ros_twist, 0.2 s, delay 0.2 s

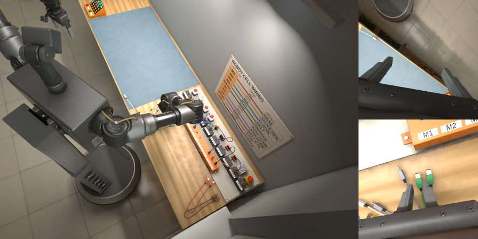R 477 -274 46, 21 -12 -97, -49 -87 0, 22. L 368 436 442, 0 0 -100, 0 100 0, 110. Base. Camera -103 -584 1360, 42 18 -89, 59 -80 11

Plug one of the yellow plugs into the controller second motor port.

right_twist: {linear: {x: 0.007, y: -0.004, z: -0.051}, angular: {x: 0.00, y: 0.00, z: 0.00}}
right_gripper: {position: 0.022}
left_twist: {linear: {x: 0.000, y: 0.000, z: 0.000}, angular: {x: 0.00, y: 0.00, z: 0.00}}
left_gripper: {position: 0.110}
cmd_vel: {linear: {x: 0.000, y: 0.000}, angular: {z: 0.00}}
